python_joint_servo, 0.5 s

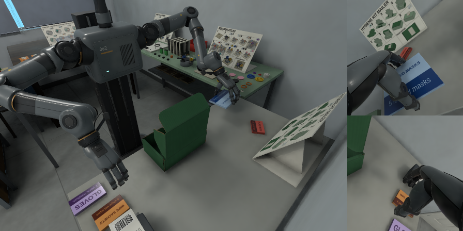R joints 36 82 -48 117 54 -51 47, 591 -295 927, 0 0 -100, 99 13 0, 69, tips 16 4 124, 27 89 125, 6 89 125, -16 89 121. L joints 36 103 -68 123 35 -32 76, 530 390 896, 6 0 -100, -99 -9 -6, 96, tips 17 15 120, 29 -105 124, 6 -104 124, -18 -104 121. Torso joints 639. Base. Camera 1012 -361 1458, -62 48 -62, 64 77 -4
right.servo_j([0.636, 1.428, -0.840, 2.037, 0.947, -0.896, 0.813])
right.gripper.move(0.069)
right.move_thumb(0.016, 0.004, 0.124)
right.move_index(0.027, 0.089, 0.125)
right.move_middle(0.006, 0.089, 0.125)
right.move_ring(-0.016, 0.089, 0.121)
left.servo_j([0.630, 1.801, -1.181, 2.146, 0.609, -0.553, 1.326])
left.gripper.move(0.096)
left.move_thumb(0.017, 0.015, 0.120)
left.move_index(0.029, -0.105, 0.124)
left.move_middle(0.006, -0.104, 0.124)
left.move_ring(-0.018, -0.104, 0.121)
torso.move(0.639)
base.move(0.000, 0.000, 0.000)

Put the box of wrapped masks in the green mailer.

right.servo_j([0.636, 1.412, -0.844, 1.977, 0.956, -0.879, 0.791])
right.gripper.move(0.074)
right.move_thumb(0.016, 0.000, 0.124)
right.move_index(0.027, 0.093, 0.125)
right.move_middle(0.006, 0.093, 0.125)
right.move_ring(-0.016, 0.093, 0.121)
left.servo_j([0.640, 1.821, -1.166, 2.213, 0.622, -0.577, 1.307])
left.gripper.move(0.089)
left.move_thumb(0.017, 0.003, 0.123)
left.move_index(0.028, -0.096, 0.126)
left.move_middle(0.006, -0.096, 0.125)
left.move_ring(-0.018, -0.101, 0.122)
